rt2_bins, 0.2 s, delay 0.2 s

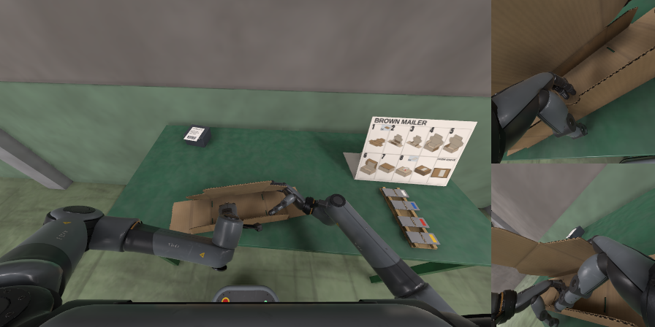R 437 -85 117, -18 97 -16, 98 18 1, 96, tips 17 -13 122, 29 104 124, 6 107 125, -18 107 121. L 385 50 20, -3 0 -100, -98 -21 3, 69, tips 17 -5 123, 27 -89 125, 6 -91 124, -16 -89 121. Base. Head 0 49. Camera 125 -3 668, 66 0 -75, 0 -100 0

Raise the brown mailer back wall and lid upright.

0 128 128 128 128 128 128 0 128 128 128 128 128 128 128 128 128 128 128 128 128 128 127 129 128 128 66 128 128 128 128 128 128 128 129 128 128 128 128 128 128 128 128 128
